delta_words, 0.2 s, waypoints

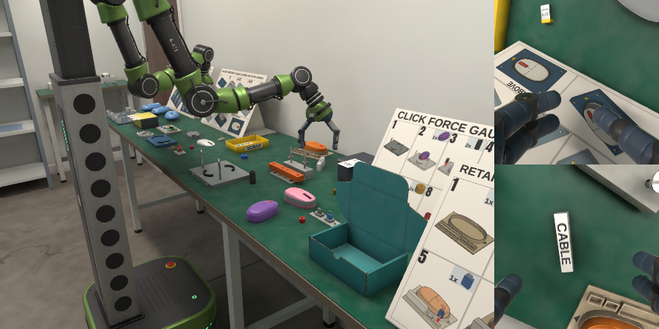R 229 427 1311, 0 100 0, -93 0 37, 96, tips 0 -57 146, 12 57 147, -12 57 147. L -175 373 1842, 35 88 -33, -63 48 61, 28, tips 0 23 145, 12 -22 146, -12 -22 146. Base. Camera 505, -2 35 94, 100 5 0

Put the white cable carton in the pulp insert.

R right 10 down 23 near 4 tipaway 0 close 22t500512500i500488500m500488500 L right 0 tipaway 0 open 1t500500500i500500500m500500500 B500500500
